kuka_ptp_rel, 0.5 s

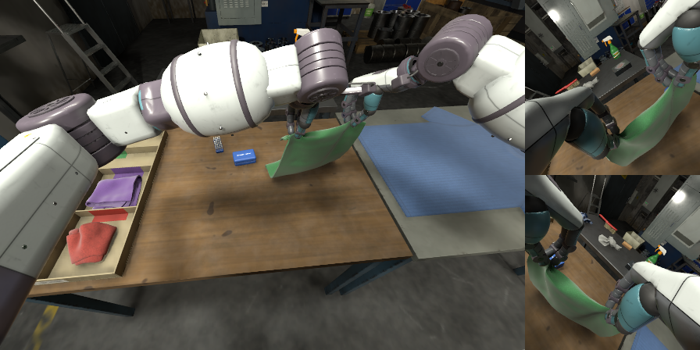R joints 80 70 -45 119 69 -69 25, 679 -328 1056, 3 0 -100, 94 33 3, 0, tips 24 51 152, 31 72 154, 6 69 153. L joints 104 15 -77 112 44 -103 85, 648 -152 1050, 3 0 -100, -100 1 -3, 0, tips 23 -51 152, 31 -71 154, 6 -67 153. Torso joints 454. Base. Head -6 50. Camera 205 -8 1406, 63 -6 -77, -10 -100 0

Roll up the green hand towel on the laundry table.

R: PTP_REL {A1 -5.41, A2 4.44, A3 -1.56, A4 3.65, A5 0.39, A6 2.01, A7 1.37}
L: PTP_REL {A1 -3.88, A2 -0.26, A3 -2.35, A4 2.98, A5 1.49, A6 -0.37, A7 4.72}
SET_torso({t1 1.5})
